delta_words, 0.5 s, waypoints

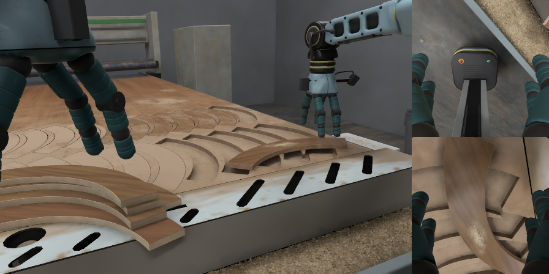R 282 217 790, 0 100 -1, 3 -1 -100, 112, tips 19 -66 131, 19 66 131, -19 66 131, -19 -66 131. L -120 87 221, 0 100 0, 38 0 92, 112, tips 19 66 131, 19 -66 131, -19 -66 131, -19 66 131. Camera 1079, -1 29 96, 100 4 0

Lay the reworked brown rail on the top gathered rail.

R right 7 down 16 away 17 tipaway 1t500500500i500500500m500500500r500500500 L right 0
